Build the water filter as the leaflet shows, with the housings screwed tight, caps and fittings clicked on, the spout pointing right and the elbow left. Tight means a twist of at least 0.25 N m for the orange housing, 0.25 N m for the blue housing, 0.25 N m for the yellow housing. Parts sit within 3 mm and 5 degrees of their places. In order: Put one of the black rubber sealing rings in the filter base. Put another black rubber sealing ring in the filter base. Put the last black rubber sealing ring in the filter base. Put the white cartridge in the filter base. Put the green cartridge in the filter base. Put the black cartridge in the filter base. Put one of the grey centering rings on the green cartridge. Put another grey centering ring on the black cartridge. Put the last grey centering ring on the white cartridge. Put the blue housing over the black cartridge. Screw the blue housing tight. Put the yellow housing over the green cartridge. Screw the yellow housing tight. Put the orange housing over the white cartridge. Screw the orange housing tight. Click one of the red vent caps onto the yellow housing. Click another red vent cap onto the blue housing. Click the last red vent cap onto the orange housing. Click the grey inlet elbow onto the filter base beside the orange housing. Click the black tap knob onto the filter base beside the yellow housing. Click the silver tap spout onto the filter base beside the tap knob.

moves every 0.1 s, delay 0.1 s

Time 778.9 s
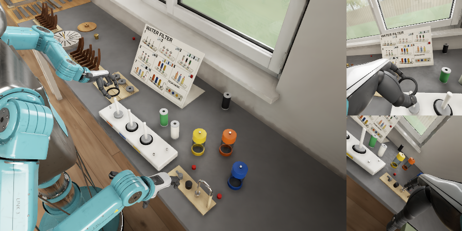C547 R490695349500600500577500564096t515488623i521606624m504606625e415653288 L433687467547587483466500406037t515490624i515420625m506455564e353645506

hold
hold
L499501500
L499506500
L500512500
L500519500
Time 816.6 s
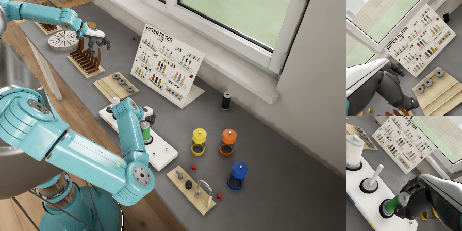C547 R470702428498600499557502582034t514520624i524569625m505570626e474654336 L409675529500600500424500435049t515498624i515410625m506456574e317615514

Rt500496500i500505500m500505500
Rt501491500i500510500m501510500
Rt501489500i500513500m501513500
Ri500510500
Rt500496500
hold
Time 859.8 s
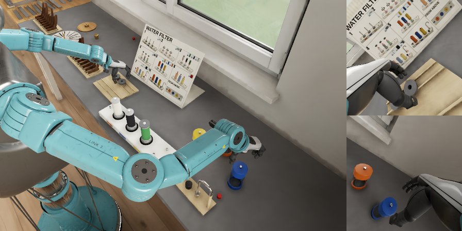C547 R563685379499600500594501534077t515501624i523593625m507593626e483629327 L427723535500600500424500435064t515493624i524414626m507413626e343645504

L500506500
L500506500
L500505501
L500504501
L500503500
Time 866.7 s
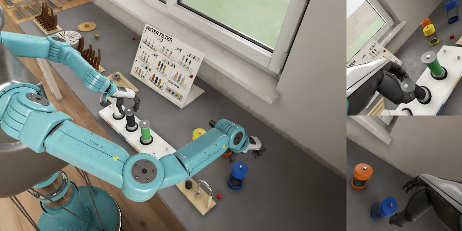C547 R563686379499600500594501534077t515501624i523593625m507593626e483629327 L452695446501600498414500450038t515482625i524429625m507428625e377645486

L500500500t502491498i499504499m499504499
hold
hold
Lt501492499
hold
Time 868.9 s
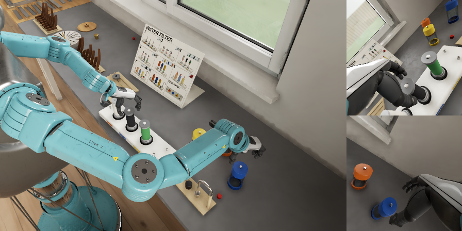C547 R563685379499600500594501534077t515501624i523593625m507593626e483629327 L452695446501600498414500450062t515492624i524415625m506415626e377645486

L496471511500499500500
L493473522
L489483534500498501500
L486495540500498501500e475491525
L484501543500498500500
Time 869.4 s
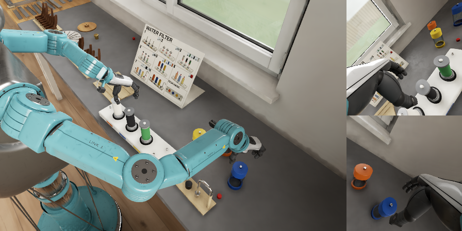C547 R563685379499600500594501534077t515501624i523593625m507593626e483629327 L449683454501600499414500448063t515493624i524414625m506414626e374640493

L483502544500497500500
L484503544500497500500
L485503544501498501500
L485503544501498501500e471491516
L484503544500497500500
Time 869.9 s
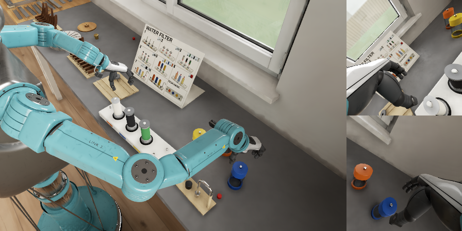C547 R563685379499600500594501534077t515501624i523593625m507593626e483629327 L441684478501600499417500445063t515493624i524414625m506414626e357637504

L484503544500497500500
L484503544500498500500
L485502544500498500500
L485502544501497500500e477490507
L484502544501497500500
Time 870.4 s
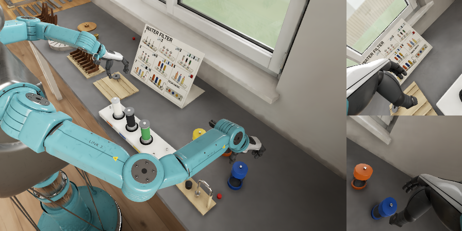C547 R563685379499600500594501534077t515501624i523593625m507593626e483629327 L433686499501600499419500441063t515493624i524414625m506414626e342634510

L484502544500498500500
L484505544500498500500
L484508543500497500500
L485514541
L487520538501498500500
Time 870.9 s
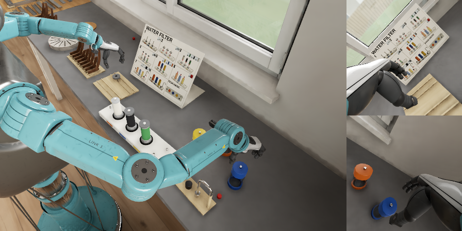C547 R563686379499600500594501534077t515501624i523593625m507593626e483629327 L424688524500600499422500437063t515493624i524414625m506414626e332630512

L488528533
L490535528
L493541522500499500500e507512496
L495542517
L497539512
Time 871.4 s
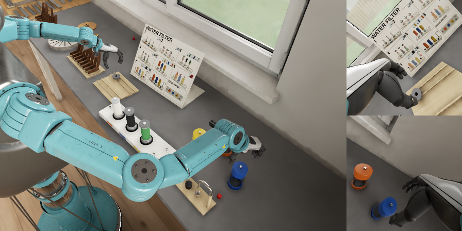C547 R563685379499600500594501534077t515501624i523593625m507593626e483629327 L418704541500600499423500436063t515493624i524414625m506414626e331634510

L497534510
L498526508
L498518505
L499509502
L500503501
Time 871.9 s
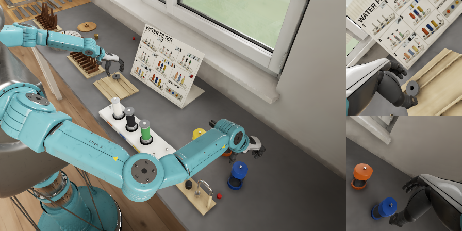C547 R563685379499600500594501534077t515501624i523593625m507593626e483629327 L417720546500600500424500435063t515493624i524414625m506414626e336641507

hold
L500500500
hold
L500501500
L500504500
L500506500
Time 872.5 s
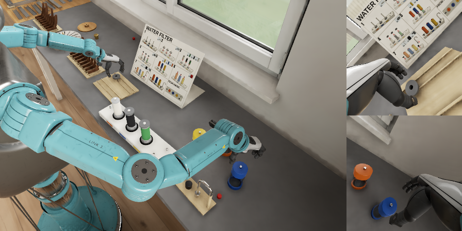C547 R563685379499600500594501534077t515501624i523593625m507593626e483629327 L417721546500600500424500435063t515493624i524414625m506414626e337642507

L501506500
L501506500
L501506500
L500506500
L500506501501500501500
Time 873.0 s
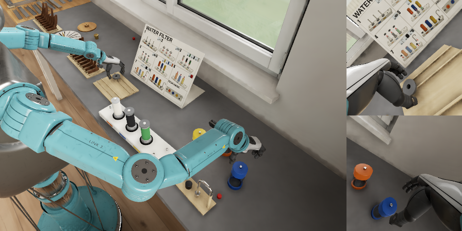C547 R563685379499600500594501534077t515501624i523593625m507593626e483629327 L417724546500600500424500435063t515493624i524414625m506414626e338643506

L500505500
L500504500500500500500
L500503500
hold
hold
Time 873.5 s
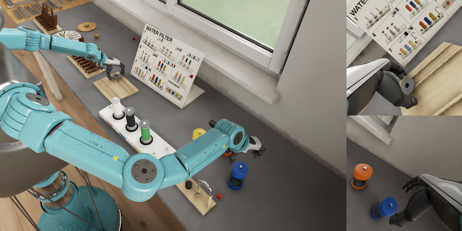C547 R563685379499600500594501534077t515501624i523593625m507593626e483629327 L417727546500600500424500435063t515493624i524414625m506414626e339644505

Lt500499500m500501500
Lt500494500i500506500m500506500
Lt500488500i500511500m500512500
Lt500488500i500512500m500512500
Lt500489500i500512500m500513500
Lt500490500i500512500
Lt500500499i499500500m500501499
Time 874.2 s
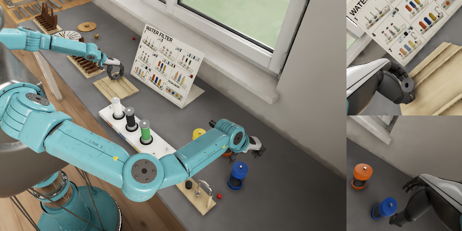C547 R563685379499600500594501534077t515501624i523593625m507593626e483629327 L417727546500600500424500435040t515481625i524427626m506426626e340644505

L500500500t501494499i499499499m500502498
Lt501492498i499500499
Lt500494499i500501499m500502499
Lt500493499i500504499m500505499
Lm500506499
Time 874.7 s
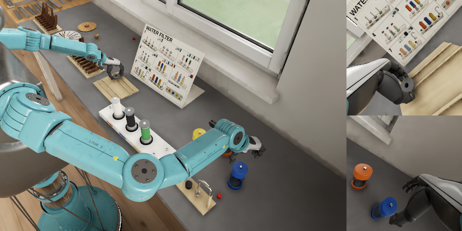C547 R563685379499600500594501534077t515501624i523593625m507593626e483629327 L417726546500600500424500435039t516481624i524427625m506426626e339644505

hold
hold
L500488500
L500476500
L501464498e487481511
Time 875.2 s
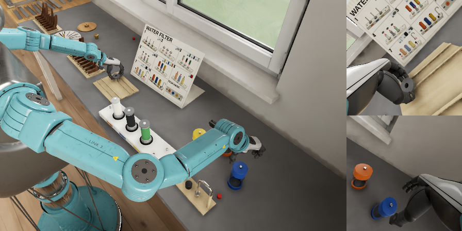C547 R563686379499600500594501534077t515501624i523593625m507593626e483629327 L417725546500600500424500435039t515481624i524428625m506427626e339644505

L502458494
L502455492t500492499i499503500
L502455491t500491499
L502455488t500490499i499504500
L503457483m500506498
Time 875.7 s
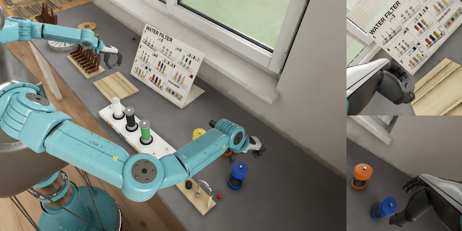C547 R563685379499600500594501534077t515501624i523593625m507593626e483629327 L418706544500600501424500435038t515481624i524428625m506427626e331634510

L505462475
L506468468500501501500e498487504
L507477462500502501500
L508486458
L509494455499502500500
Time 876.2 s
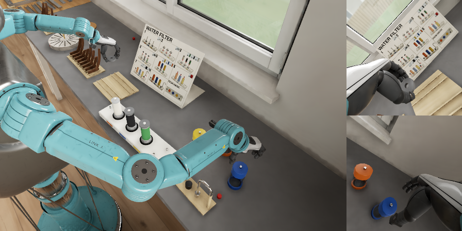C547 R563686379499600500594501534077t515501624i523593625m507593626e483629327 L420685529499600501423500436038t515481625i524428626m506428625e329627512

L509500455500502500500
L510502455500502501500
L510502455500502501500e519506497
L510501454500502500500
L509501453500502500500
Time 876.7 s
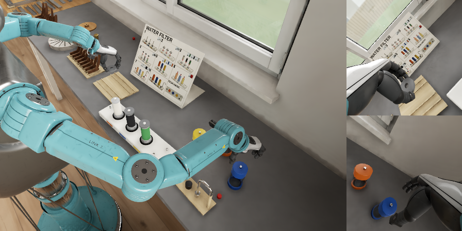C547 R563685379499600500594501534077t515501624i523593625m507593626e483629327 L425684505499600501421500439038t515481625i524428626m506428625e336631511

L509502453499502501500
L510502454499502501500
L510502454500502500500e530509489
L509504455500502500500
L508508461
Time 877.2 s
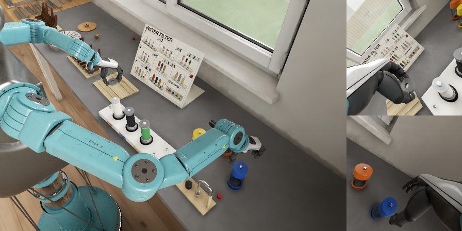C547 R563686379499600500594501534077t515501624i523593625m507593626e483629327 L430684483499600501419499441038t515481625i524428626m506428625e349636507

L506514468
L504514478
L502512486
L501507493
hold
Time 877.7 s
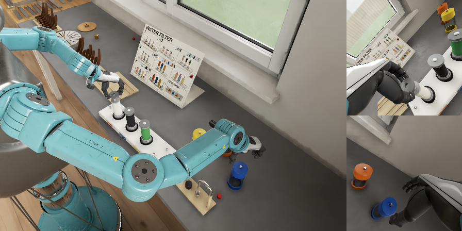C547 R563685379499600500594501534077t515501624i523593625m507593626e483629327 L433690465499600501418499442038t515481625i524428626m506428625e359643500

hold
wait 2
L500501501
L500502501
L500504501
L500504500
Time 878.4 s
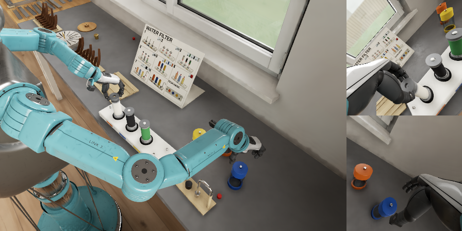C547 R563685379499600500594501534077t515501624i523593625m507593626e483629327 L433691465499600501418499442038t515481625i524428626m506428625e359643500

L500504500
L500503500
L500503500
L500504500
L500505500t500493499i500502499m500504499
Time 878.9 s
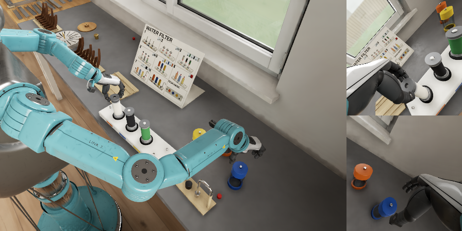C547 R563685379499600500594501534077t515501624i523593625m507593626e483629327 L434693465499600501418499442038t515481625i524428626m506428625e359644500

L500504500
L500503500
L500503500i500502500
L500503500
L500503500
